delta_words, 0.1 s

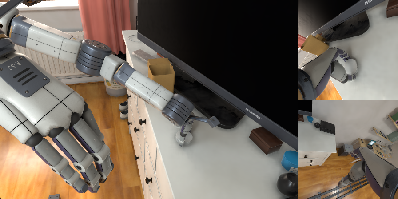R -103 247 209, 0 100 0, 93 0 -38, 96, tips 15 -12 123, 21 106 124, 4 106 125, -13 107 122, -28 104 102. L 143 619 607, 0 100 0, -35 0 -94, 54, tips 15 -11 125, 24 -80 126, 6 -79 126, -10 -40 65, -21 -39 59. Camera 634, 2 60 80, 100 -3 0

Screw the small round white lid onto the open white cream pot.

R right 0 L right 0 tipaway 0 close 16t503459488i498521495m499520493r500500497l501500497
